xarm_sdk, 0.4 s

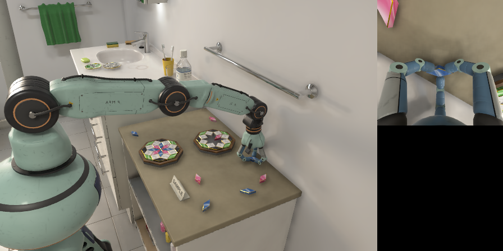R 720 -19 4, 10 0 -99, -19 98 -2, 24, tips 0 -21 133, 16 9 133, -17 11 133. Base. Camera 73 -761 732, 37 78 -51, 90 -43 -1
arm.set_servo_cartesian([720.4, -18.8, 4.0, -178.6, 5.9, -169.2])
arm.set_gripper_position(142)
arm.move_thumb(0.0, -20.6, 133.0)
arm.move_index(16.2, 9.2, 132.9)
arm.move_middle(-17.3, 10.6, 133.0)
base.move(0.0, 0.0, 0.0)

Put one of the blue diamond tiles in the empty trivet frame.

arm.set_servo_cartesian([720.2, -18.9, 3.3, -178.6, 5.8, -169.2])
arm.set_gripper_position(45)
arm.move_thumb(0.0, -15.6, 129.6)
arm.move_index(9.3, 5.2, 128.5)
arm.move_middle(-9.2, 4.8, 128.5)
